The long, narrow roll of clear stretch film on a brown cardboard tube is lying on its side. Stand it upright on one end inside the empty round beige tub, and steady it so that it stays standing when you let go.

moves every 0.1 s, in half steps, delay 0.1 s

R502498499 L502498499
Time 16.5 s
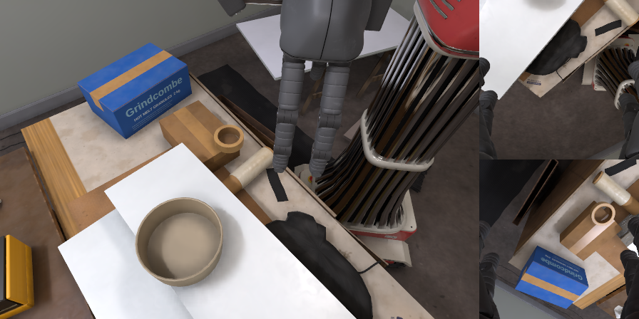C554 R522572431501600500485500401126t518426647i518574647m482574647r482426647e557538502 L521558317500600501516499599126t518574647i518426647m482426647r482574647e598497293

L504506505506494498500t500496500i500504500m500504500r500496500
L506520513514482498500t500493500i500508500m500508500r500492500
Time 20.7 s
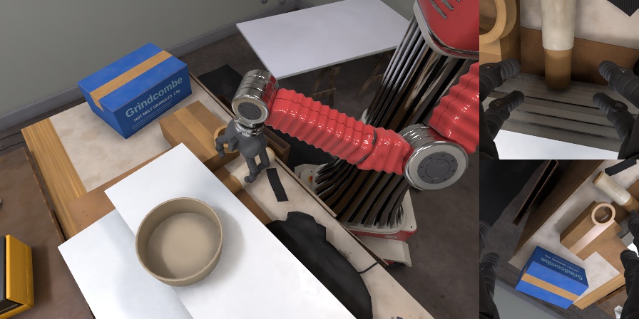C554 R522573431501600500485500401126t518426647i518574647m482574647r482426647e557538502 L502649364489599509569514429074t518545647i518455647m482455647r482545647e588607337

hold
hold
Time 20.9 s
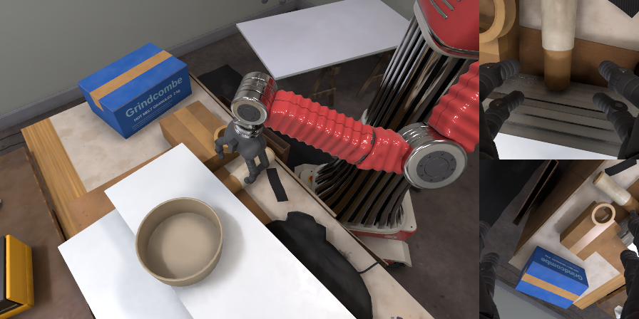C554 R522573431501600500485500401126t518426647i518574647m482574647r482426647e557538502 L502650364489599509570514430074t518545647i518455647m482455647r482545647e587607338

hold
hold
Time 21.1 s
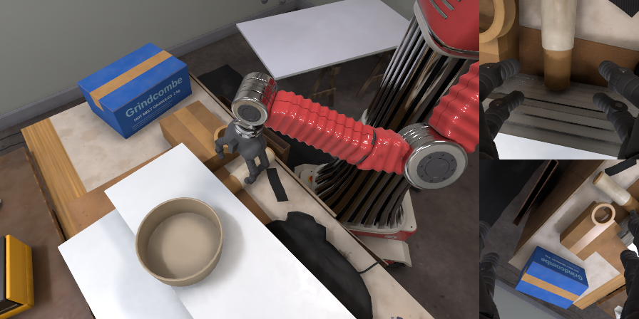C554 R522573431501600500485500401126t518426647i518574647m482574647r482426647e557538502 L502650364489599509570514430074t518545647i518455647m482455647r482545647e588607338

L502494501
L502492501
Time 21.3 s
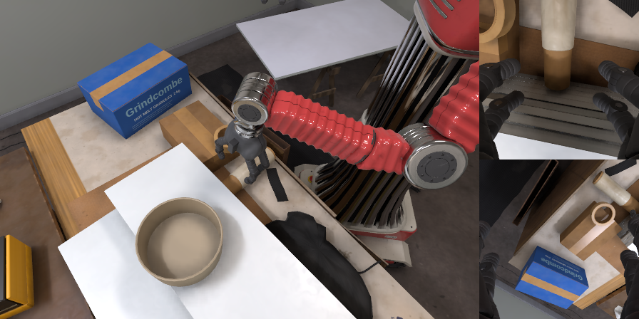C554 R522573431501600500485500401126t518426647i518574647m482574647r482426647e557538502 L502650364489599509570514430074t518545647i518455647m482455647r482545647e588607338

hold
hold
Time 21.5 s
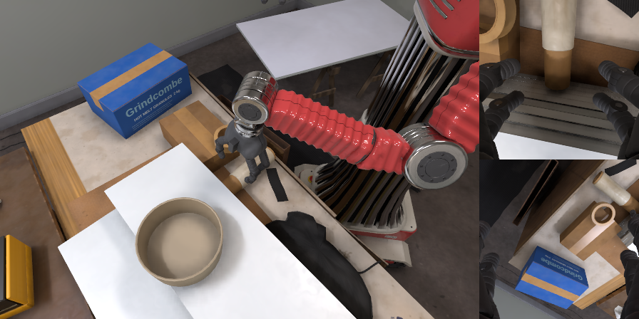C554 R522573431501600500485500401126t518426647i518574647m482574647r482426647e557538502 L502649365489599509570514430074t518545647i518455647m482455647r482545647e588607338

L498514501
L494534500
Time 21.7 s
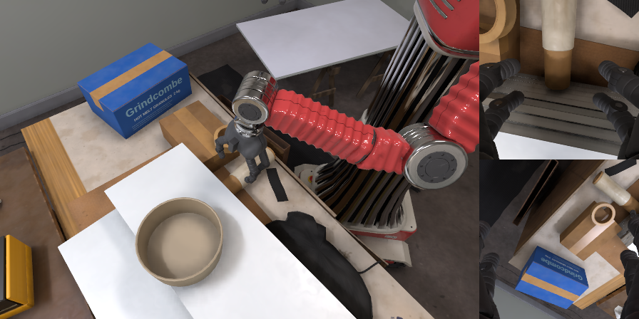C554 R522573431501600500485500401126t518426647i518574647m482574647r482426647e557538502 L502650364488599509570514430074t518545647i518455647m482455647r482545647e588607338

L494548502
L492554502
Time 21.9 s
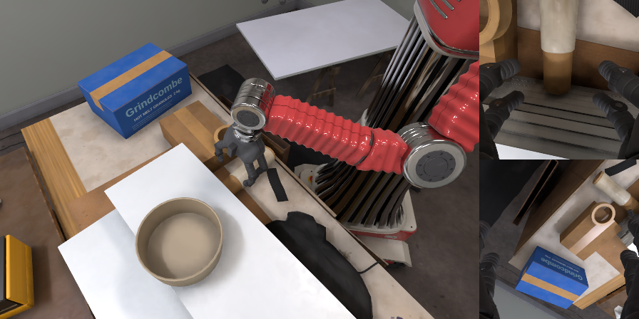C554 R522573431501600500485500401126t518426647i518574647m482574647r482426647e557538502 L501655365489599509570514430074t518545647i518455647m482455647r482545647e588607339

L493556504
L492556508
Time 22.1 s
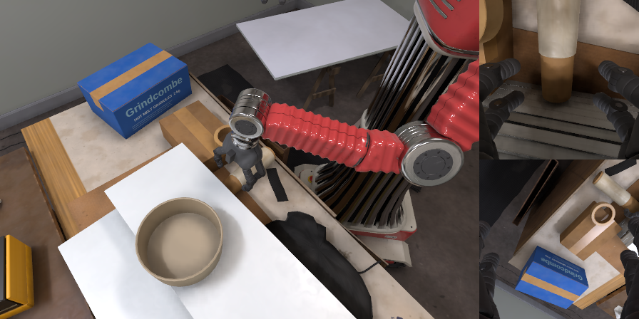C554 R522573431501600500485500401126t518426647i518574647m482574647r482426647e557538502 L500662365489599509570514430074t518545647i518455647m482455647r482545647e588608340

L494548510499500502500
L498540507
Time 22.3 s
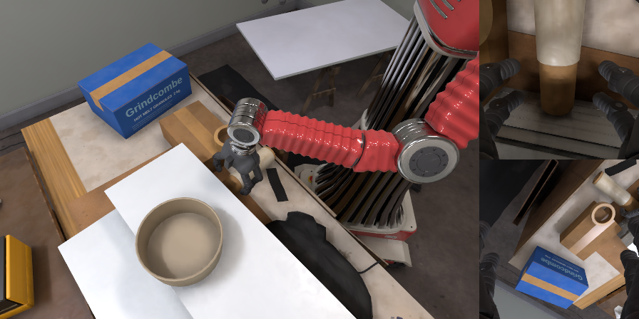C554 R522573431501600500485500401126t518426647i518574647m482574647r482426647e557538502 L499668366489599509570514430074t518545647i518455647m482455647r482545647e587608342

L499534504
L499528502t500499500i500502500m500502500r500498500
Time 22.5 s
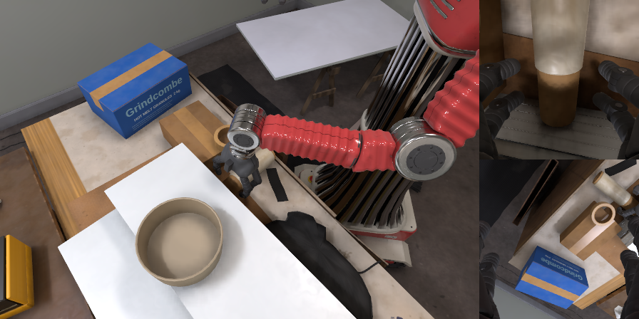C554 R522573431501600500485500401126t518426647i518574647m482574647r482426647e557538502 L499672367488599508570514430074t518545647i518455647m482455647r482545647e587609343

L499522502t500495500i500505500m500505500r500495500
L499514502500500500500
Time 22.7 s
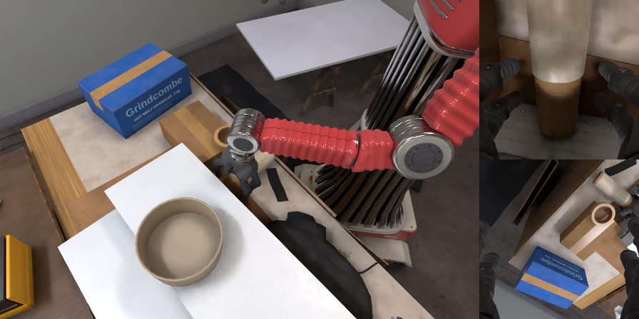C554 R522573431501600500485500401126t518426647i518574647m482574647r482426647e557538502 L498676367488599508570514430073t518545647i518456647m482456647r482544647e587609345

L501506502t500495500i500505500m500505500r500495500
Lt500495500i500505500m500505500r500495500
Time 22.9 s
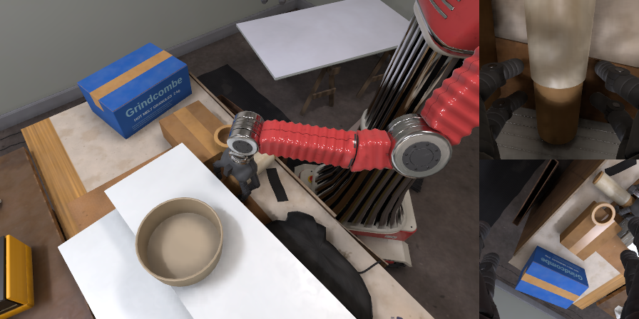C554 R522573431501600500485500401126t518426647i518574647m482574647r482426647e557538502 L498678367488599508570514430066t518541647i518459647m482459647r482541647e586609345

Lt500495500i500505500m500505500r500495500
Lt500495500i500505500m500505500r500495500
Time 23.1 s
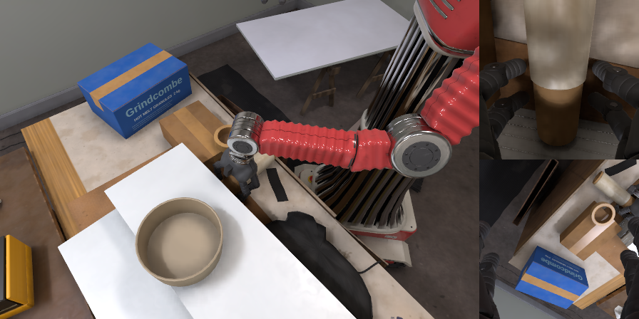C554 R522573431501600500485500401126t518426647i518574647m482574647r482426647e557538502 L498678367488599508570514430060t518538647i518462647m482462647r482538647e586609345

Lt500495500i500505500m500505500r500495500
Lt500495500i500505500m500505500r500495500
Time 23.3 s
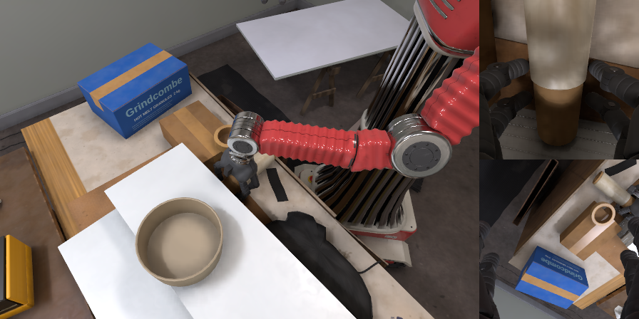C554 R522573431501600500485500401126t518426647i518574647m482574647r482426647e557538502 L498678367488599508570514430055t518535647i518464647m482464647r482536647e586609345

Lt500494500i500505500m500505500r500495500
Lt500499500i500500499m500505500r500495500
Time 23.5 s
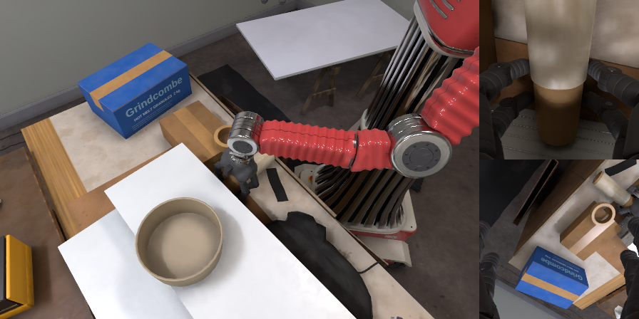C554 R522573431501600500485500401126t518426647i518574647m482574647r482426647e557538502 L498678367488599508570514430052t518533647i518465647m482467647r482533647e586609345

Lm500501500r500495500
Lt500492498i500510498m500509498r500492498
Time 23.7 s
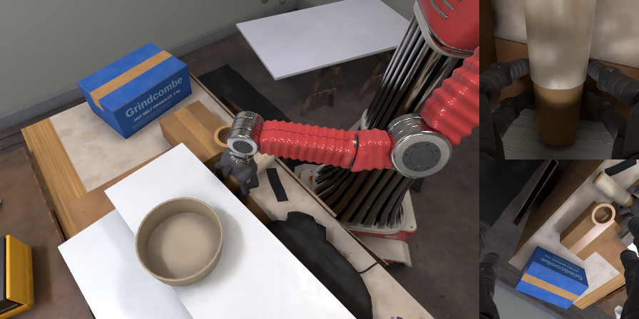C554 R522573431501600500485500401126t518426647i518574647m482574647r482426647e557538502 L498678367488599508570514430052t518533647i518465647m482468647r482531647e586609345

Lt500479494i500528493m500526492r500475492
Lt500468488i500543483m500542482r500460482
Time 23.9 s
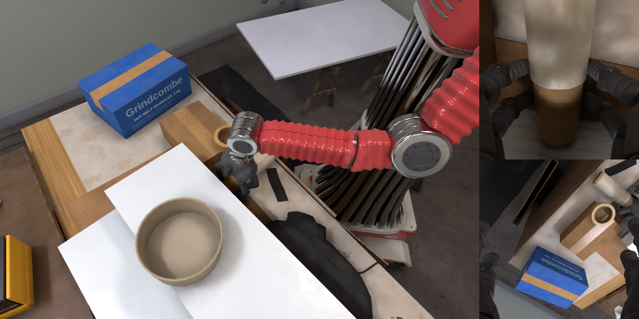C554 R522573431501600500485500401126t518426647i518574647m482574647r482426647e557538502 L498678367488599508570514430050t518532647i518466646m482468647r482530647e586609345

Lt500466486i500546480m500545479r500456479
hold
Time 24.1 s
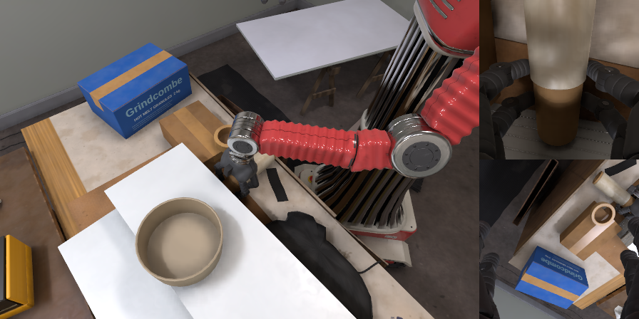C554 R522573431501600500485500401126t518426647i518574647m482574647r482426647e557538502 L498678367488599508570514430047t518531646i518467646m482469646r482529646e586609345

Lr500458480
Lt500475491i500536487m500535486r500467487
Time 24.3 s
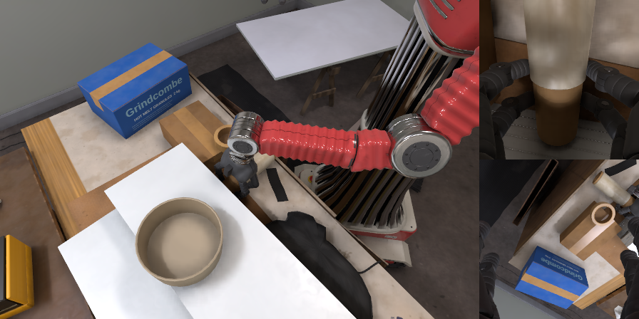C554 R522573431501600500485500401126t518426647i518574647m482574647r482426647e557538502 L498678367488599508570514430047t518530646i518467646m482469646r482528646e586609345

Lt500491498i500513497m500513497r500488497
Lt500501500i500500501m500500501r500500501
